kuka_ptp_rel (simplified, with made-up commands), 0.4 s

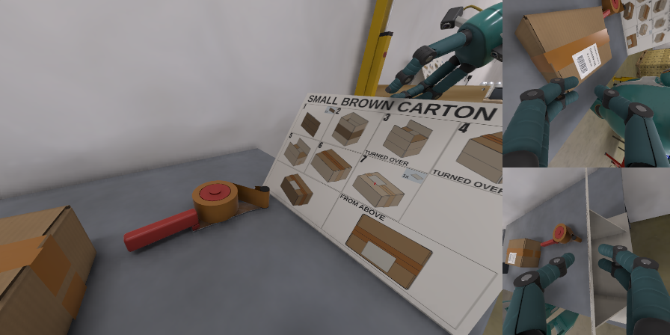R joints 94 83 -92 86 147 -51 68, 552 -275 1054, 29 66 -69, 47 -73 -49, 32, tips 0 -25 145, 12 25 146, -12 24 146. L joints -36 66 55 98 -54 101 -100, 197 504 1017, 23 -70 -68, -9 -71 70, 22, tips 0 20 145, 12 -19 147, -12 -19 147. Torso joints 484. Base. Head 0 26. Camera 200 0 1072, 90 0 -44, 0 -100 0

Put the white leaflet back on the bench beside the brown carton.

R: PTP_REL {A1 -2.61, A2 -0.29, A3 -0.16, A4 3.43, A5 -0.94, A6 4.55, A7 -0.05}
R: GRIP(34.5)
R: SET_thumb({thumb_x 0.0, thumb_y -1.4, thumb_z 1.1})
R: SET_middle({middle_x 0.0, middle_y 1.0, middle_z 0.9})
L: GRIP(21.9)
